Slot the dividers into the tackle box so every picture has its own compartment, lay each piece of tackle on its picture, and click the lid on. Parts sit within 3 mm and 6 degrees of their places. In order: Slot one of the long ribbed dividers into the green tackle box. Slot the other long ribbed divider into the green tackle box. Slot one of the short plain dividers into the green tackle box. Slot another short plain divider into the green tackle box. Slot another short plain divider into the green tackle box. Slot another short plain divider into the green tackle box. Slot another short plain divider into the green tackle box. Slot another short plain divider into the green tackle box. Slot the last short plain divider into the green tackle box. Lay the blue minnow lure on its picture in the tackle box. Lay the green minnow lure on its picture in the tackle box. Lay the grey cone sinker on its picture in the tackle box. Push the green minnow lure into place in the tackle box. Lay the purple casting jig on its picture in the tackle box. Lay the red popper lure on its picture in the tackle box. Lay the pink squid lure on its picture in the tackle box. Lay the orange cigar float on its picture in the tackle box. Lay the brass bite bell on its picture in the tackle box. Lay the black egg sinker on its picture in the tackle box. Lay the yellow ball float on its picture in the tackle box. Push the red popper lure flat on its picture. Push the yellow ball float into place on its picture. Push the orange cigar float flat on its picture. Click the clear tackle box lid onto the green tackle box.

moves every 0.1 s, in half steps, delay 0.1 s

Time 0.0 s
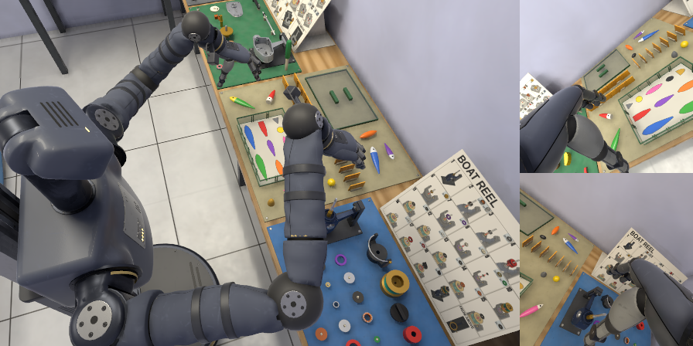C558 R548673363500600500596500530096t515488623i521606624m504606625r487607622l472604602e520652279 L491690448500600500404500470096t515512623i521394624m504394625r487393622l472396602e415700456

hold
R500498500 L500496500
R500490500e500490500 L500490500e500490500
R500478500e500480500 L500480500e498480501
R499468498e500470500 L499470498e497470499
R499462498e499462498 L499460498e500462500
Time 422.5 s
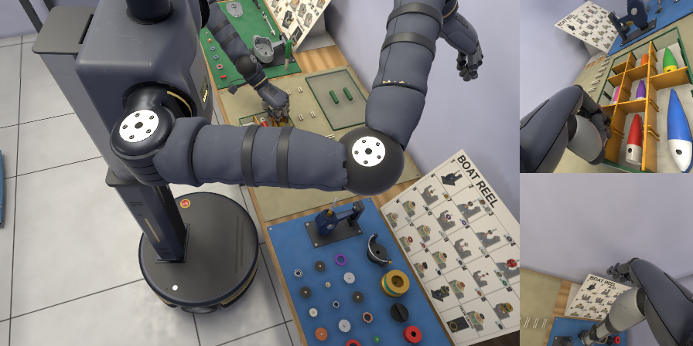C558 R592619385500600500600500500096t515488623i521606624m504606625r487607622l472604602e540598313 L523740450522596483425528560000t521456580i518452625m506457575r490460567l478461560e449652516

L503500503
L505500502
L505500502
L504500500
L504500500
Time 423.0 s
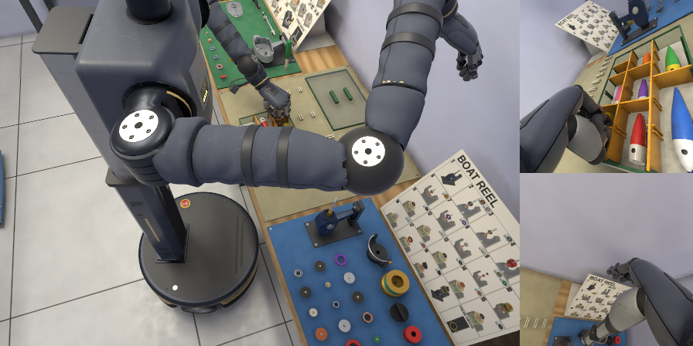C558 R592619385500600500600500500096t515488623i521606624m504606625r487607622l472604602e540598313 L525740450522596483425528560000t521456580i518452625m506457575r490460567l478461560e450652516

L505498502
L505498502
L505500502
hold
hold
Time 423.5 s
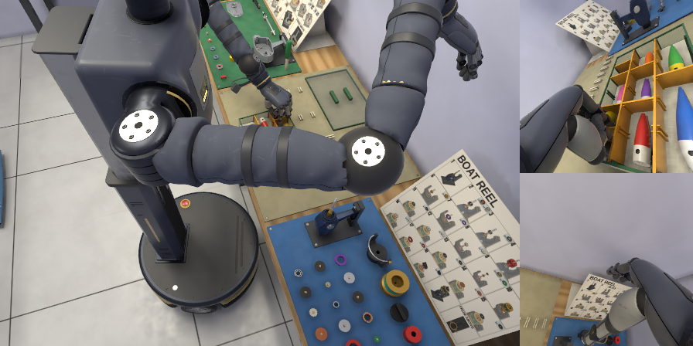C558 R592619385500600500600500500096t515488623i521606624m504606625r487607622l472604602e540598313 L526740451522596483425528560000t521456580i518452625m506457575r490460567l478461560e451652517

L497496499
L497492499
L497488499
L499482498
L500474500
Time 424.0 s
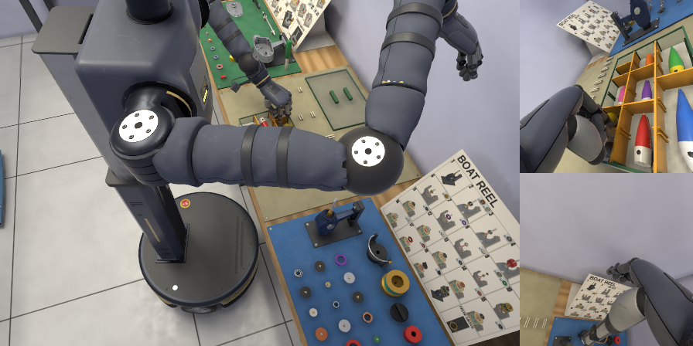C558 R592619385500600500600500500096t515488623i521606624m504606625r487607622l472604602e540598313 L525737451522596483425528560000t521456580i518452625m506457575r490460567l478461560e451650518

L502468499
L506474498503500507500
L511484502508502514500
L516488509510502515500
L514488510511500517500
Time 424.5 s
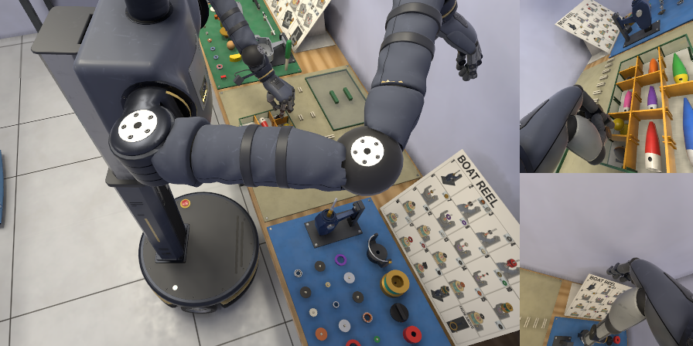C558 R592619385500600500600500500096t515488623i521606624m504606625r487607622l472604602e540598313 L527732451515598486424521562000t521456580i518452625m506457575r490460567l478461560e459642521

L514488510512500519500
L518490513512500521500e541480501
L522492513513500523500
L521494511514502525500
L525494510514502527500
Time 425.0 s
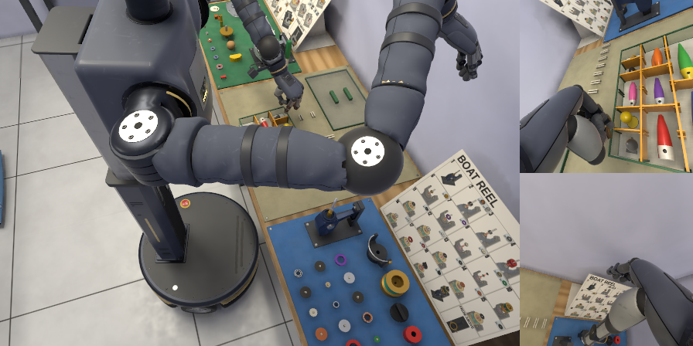C558 R592619385500600500600500500096t515488623i521606624m504606625r487607622l472604602e540598313 L532729455495600499422497563000t521456580i518452625m506457575r490460567l478461560e474635522

L528496513516500530500
L532498516519500533500
L527498513518500530500
L520498507512502521500
L510498505506502511500
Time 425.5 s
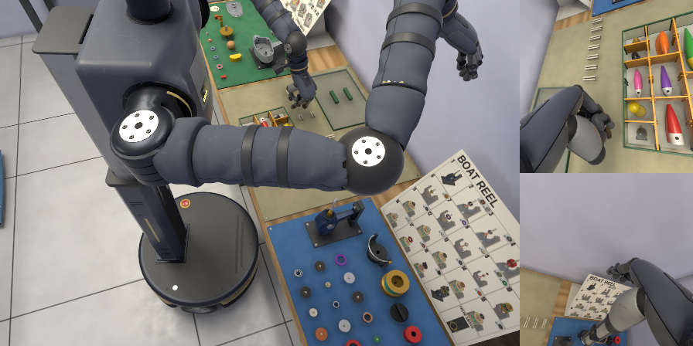C558 R592619385500600500600500500096t515488623i521606624m504606625r487607622l472604602e540598313 L538729459469594513427468561000t521456580i518452625m506457575r490460567l478461560e486638519

L503500503501500504500
hold
L500500500
hold
L499500496499500496500
L495500491494500489500
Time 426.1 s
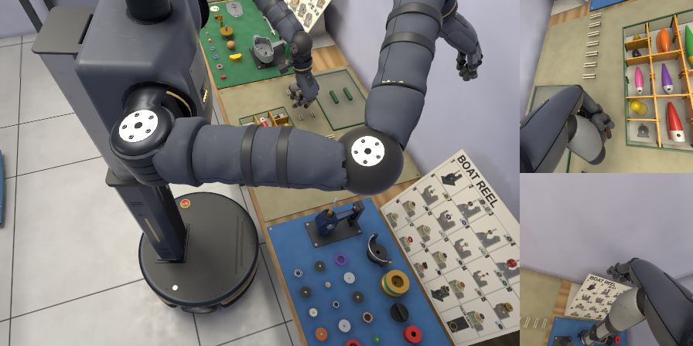C558 R592619385500600500600500500096t515488623i521606624m504606625r487607622l472604602e540598313 L538729460468594514428466561000t521456580i518452625m506457575r490460567l478461560e487639518

L488502485488498479500
L484504480484498470500
L481506477481500467500
L482506475478500465500
L483508477478498465500
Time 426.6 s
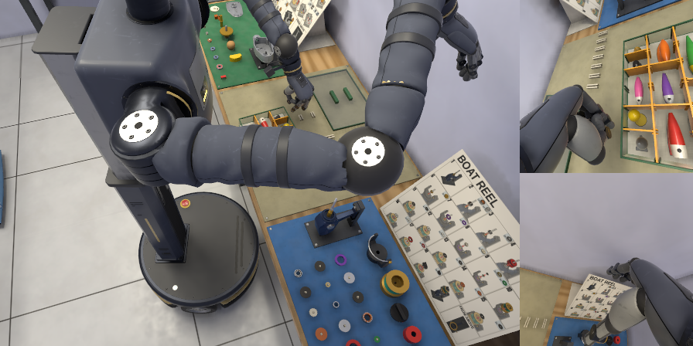C558 R592619385500600500600500500096t515488623i521606624m504606625r487607622l472604602e540598313 L536730455488599503423489563000t521456580i518452625m506457575r490460567l478461560e479637521

L483510477482500468500
L484510480486500473500
L489510483486500475500e450536493
L491508486488500481500e453536490
L493508492491500486500
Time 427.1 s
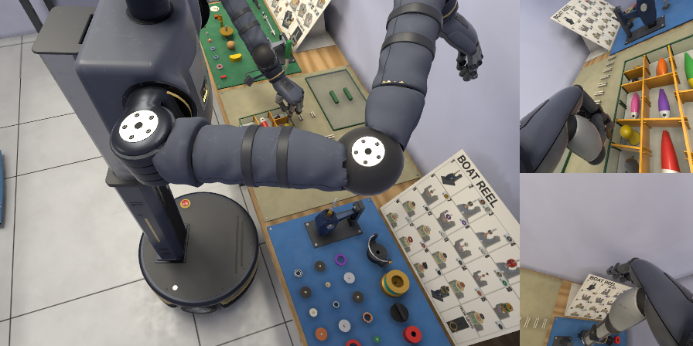C558 R592619385500600500600500500096t515488623i521606624m504606625r487607622l472604602e540598313 L533732449515598486424520562000t521456580i518452625m506457575r490460567l478461560e467643521

hold
L498502501499500496500
hold
hold
L499512498502498499500
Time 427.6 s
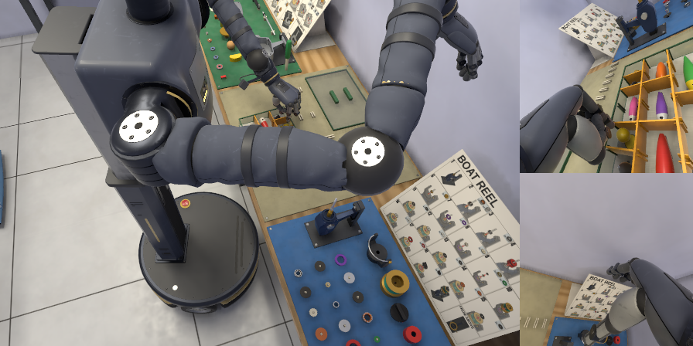C558 R592619385500600500600500500096t515488623i521606624m504606625r487607622l472604602e540598313 L532733448521596482426528561000t521456580i518452625m506457575r490460567l478461560e460648519

L497522499
L497522499
L500514500
L500510500
hold
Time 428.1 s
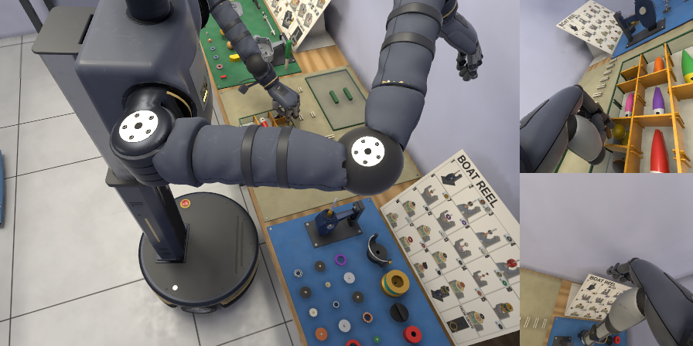C558 R592619385500600500600500500096t515488623i521606624m504606625r487607622l472604602e540598313 L532737448522596483425527560000t521456580i518452625m506457575r490460567l478461560e459651518

L499502498
L500502500
hold
hold
L498502501i499500500
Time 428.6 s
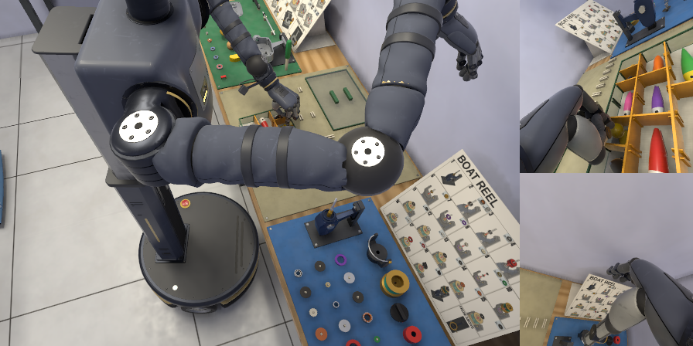C558 R592619385500600500600500500096t515488623i521606624m504606625r487607622l472604602e540598313 L532738447522596483425527560000t521456580i518452624m506457575r490460567l478461560e459652517

L497502503
L495502504
L494502502
hold
L496502501
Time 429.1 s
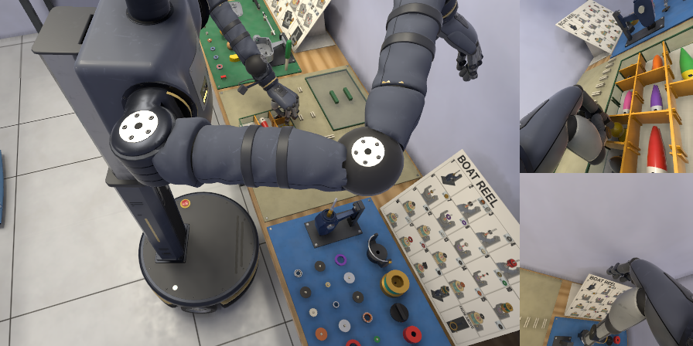C558 R592619385500600500600500500096t515488623i521606624m504606625r487607622l472604602e540598313 L531738448522596483425528560000t521456580i517452625m506457575r490460567l478461560e457652517

L494502502
L494502502
L494502502
hold
L496502501
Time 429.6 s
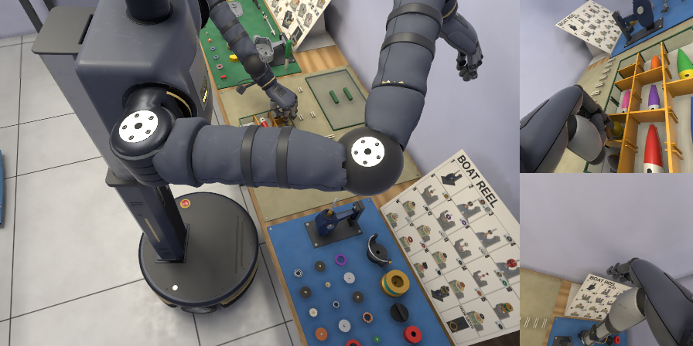C558 R592619385500600500600500500096t515488623i521606624m504606625r487607622l472604602e540598313 L530738448522596483425528560000t521456580i517452625m506457575r490460567l478461560e456652517

L496502501
L496502501
L498500501i500499500
L498498501
hold
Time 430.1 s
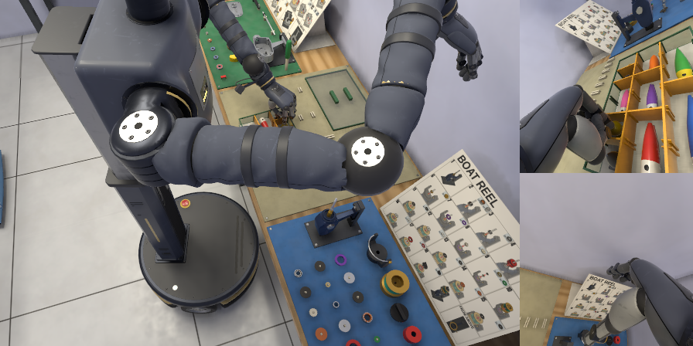C558 R592619385500600500600500500096t515488623i521606624m504606625r487607622l472604602e540598313 L529738449522596483425527560000t521456580i517453624m506457575r490460567l478461560e455652517

L500494500
L500490500i500498501
L500480500
L501472497499500503500
L506474500504502509500
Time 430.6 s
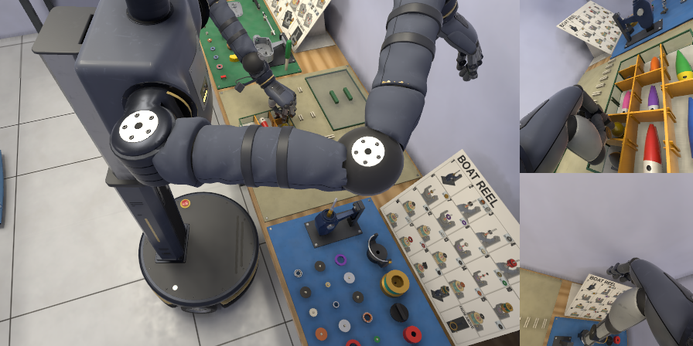C558 R592619385500600500600500500096t515488623i521606624m504606625r487607622l472604602e540598313 L529736449522596483425527560000t521456580i518453624m506457575r490460567l478461560e456650518

L513482506508502516500
L515486511512500519500
L514486514512500521500e548464508
L515488516515500522500
L515492518516500526500
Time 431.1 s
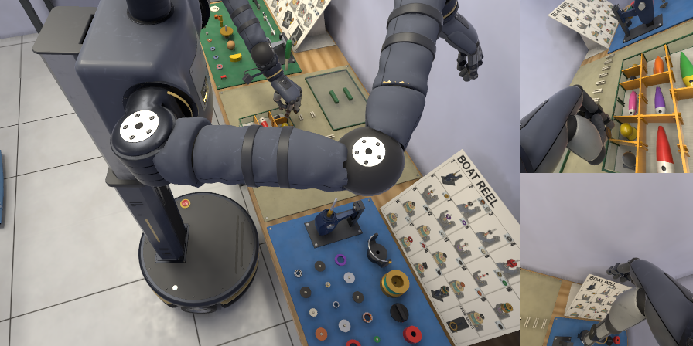C558 R592619385500600500600500500096t515488623i521606624m504606625r487607622l472604602e540598313 L532731451508599490423512562000t521456580i518452625m506457575r490460567l478461560e469639522

L520492518518502530500
L522492517517502532500
L524496519517502534500
L525498521519500533500
L519498516516500526500
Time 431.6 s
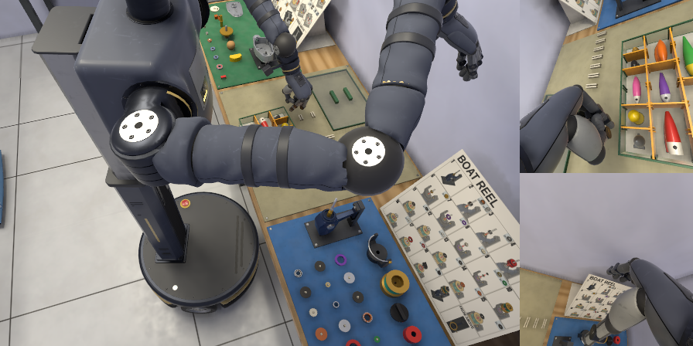C558 R592619385500600500600500500096t515488623i521606624m504606625r487607622l472604602e540598313 L536729457478597508425478562000t521456580i518452625m506457575r490460567l478461560e483637520

L512498510511500517500
hold
L503498501501500502500
hold
hold
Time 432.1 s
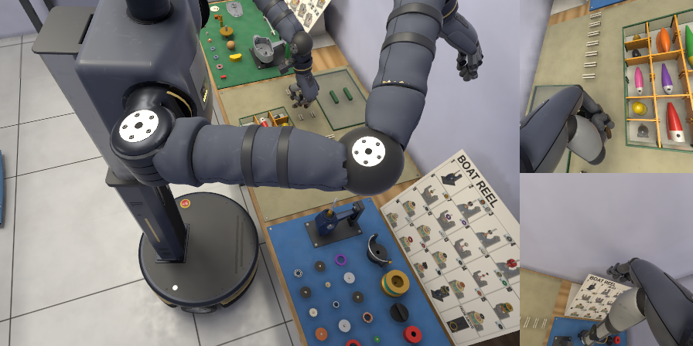C558 R592619385500600500600500500096t515488623i521606624m504606625r487607622l472604602e540598313 L538729460467593514428466561000t521456580i518452625m506457575r490460567l478461560e487639518

L496502495495500493500
L492502490492500486500
L485502484487500477500
L480504480482498468500
L479506478480498465500
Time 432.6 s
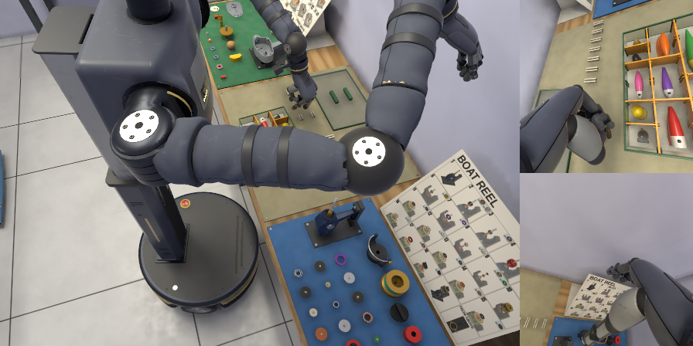C558 R592619385500600500600500500096t515488623i521606624m504606625r487607622l472604602e540598313 L537729457477597509425476562000t521456580i518452625m506457575r490460567l478461560e483638520

L479506478481500467500
L481508479482500468500
L482510481483500472500
L485510482484500476500
L487508483485500478500e448534494
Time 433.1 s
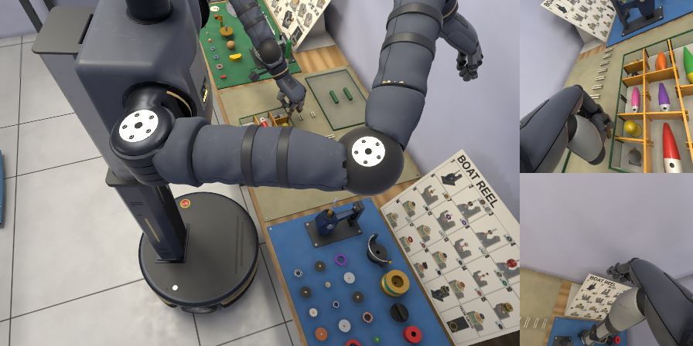C558 R592619385500600500600500500096t515488623i521606624m504606625r487607622l472604602e540598313 L533731451506599492423510563000t521456580i518452625m506457575r490460567l478461560e471639522

L489508487488500481500e449538489
L491508493492500484500e448536488
L495506498
hold
hold
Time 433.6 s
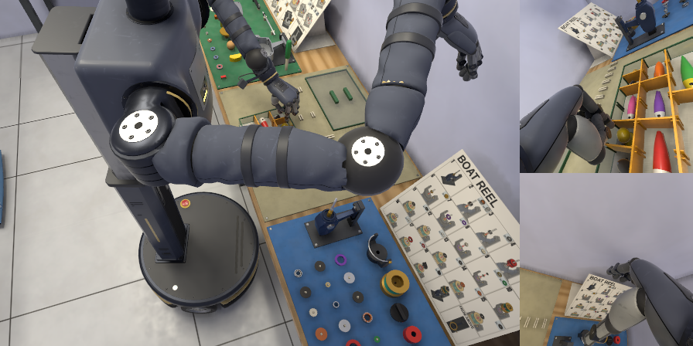C558 R592619385500600500600500500096t515488623i521606624m504606625r487607622l472604602e540598313 L531733448521596482425527561000t521456580i518452625m506457575r490460567l478461560e459647520

hold
L498512501500498500500
L498522501
L498522501
L500514500
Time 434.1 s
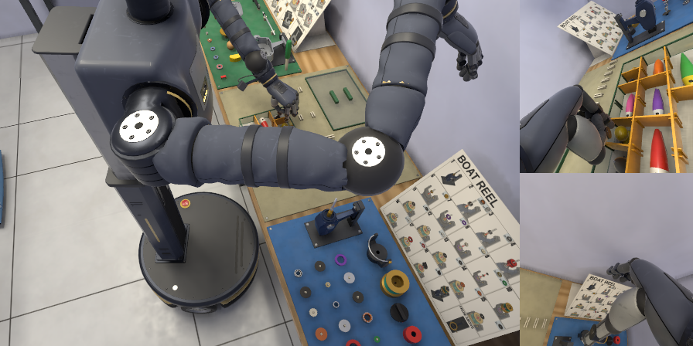C558 R592619385500600500600500500096t515488623i521606624m504606625r487607622l472604602e540598313 L531736448521596483425527560000t521456580i518452625m506457575r490460567l478461560e458650518

L500510500
L500506500
hold
L498502501
hold
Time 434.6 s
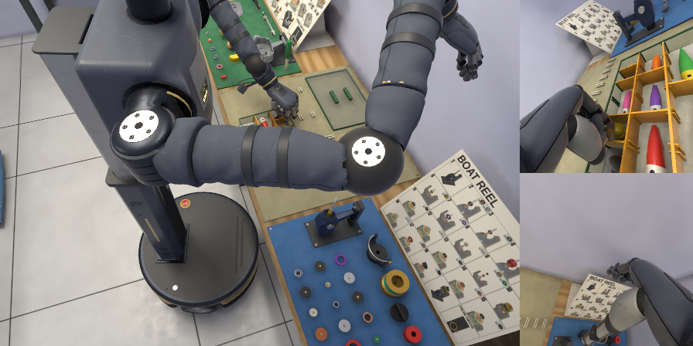C558 R592619385500600500600500500096t515488623i521606624m504606625r487607622l472604602e540598313 L531738448521596483425527560000t521456580i518452625m506457575r490460567l478461560e458651518

hold
hold
L499500498501500497500i499500500
L497500499
L496500500
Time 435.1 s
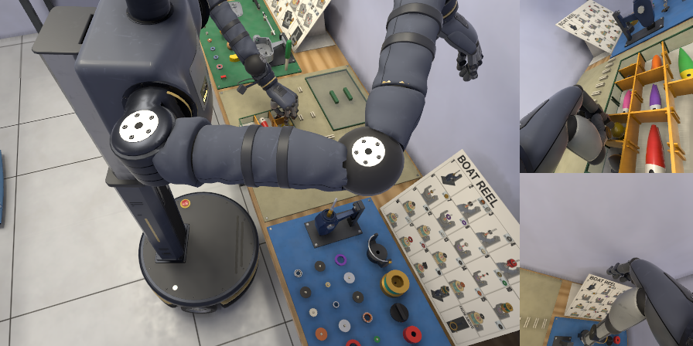C558 R592619385500600500600500500096t515488623i521606624m504606625r487607622l472604602e540598313 L530738448522596483425528560000t521456580i517452625m506457575r490460567l478461560e457652517

L496500501
L496500501
L496500501
L494500502
hold
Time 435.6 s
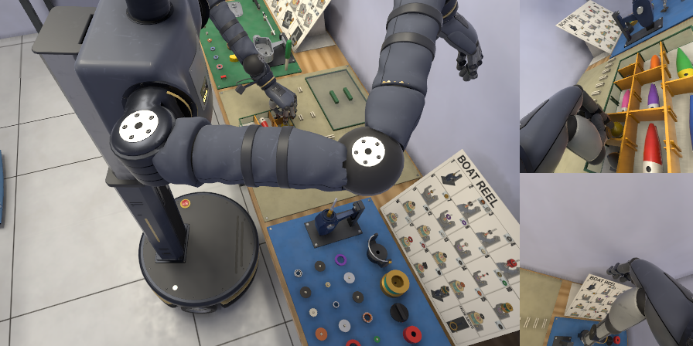C558 R592619385500600500600500500096t515488623i521606624m504606625r487607622l472604602e540598313 L529738449522596483425528560000t521456580i517452625m506457575r490460567l478461560e455652517

L496500500
L496502500
L494502500
hold
L496500501
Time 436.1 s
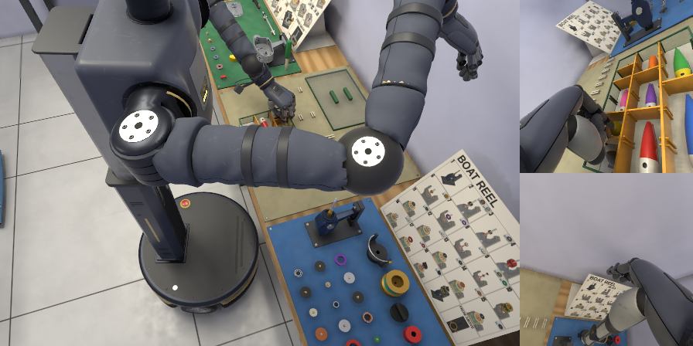C558 R592619385500600500600500500096t515488623i521606624m504606625r487607622l472604602e540598313 L528738449522596483425528560000t521456580i517452625m506457575r490460567l478461560e454652517

hold
L500498500i500501500
L500496500
L498494501
L498490501i500499500
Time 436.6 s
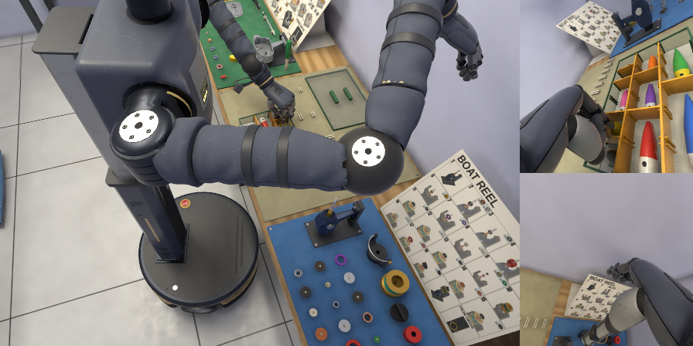C558 R592619385500600500600500500096t515488623i521606624m504606625r487607622l472604602e540598313 L528737449522596483425528560000t521456580i517453624m506457575r490460567l478461560e454651517

L500480500
L502472499
L506474500503500507500i500501500
L512482504508502516500i500502500
L515488511512502519500i500501500
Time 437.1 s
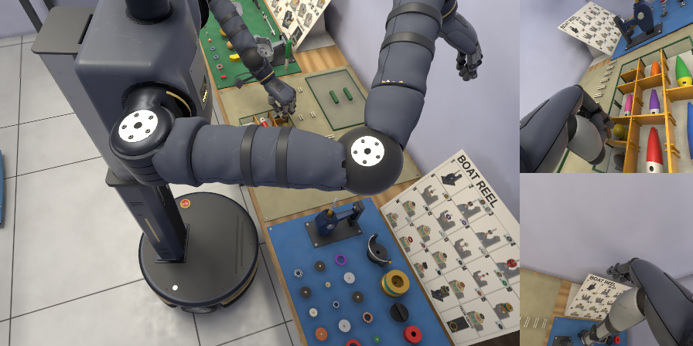C558 R592619385500600500600500500096t515488623i521606624m504606625r487607622l472604602e540598313 L528732449518597484425524561000t521456580i517452624m506457575r490460567l478461560e457646520

L514488514512500519500i500499500e553462510
L514490514512500521500e544472505
L516492515514500527500e545480500
L522492517515500528500e542488497
L523492515515502528500i500498501e541492495
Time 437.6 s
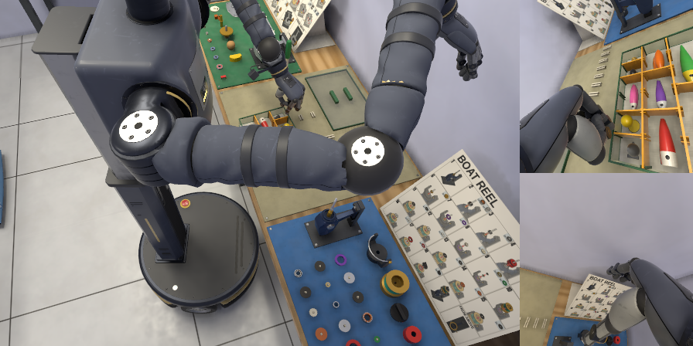C558 R592619385500600500600500500096t515488623i521606624m504606625r487607622l472604602e540598313 L532730454498600497422500563000t521456580i518454624m506457575r490460567l478461560e473637522

L525494516518502530500
L529496519519500533500
L524500519517500532500
L518500513513500523500
L509498507507500512500
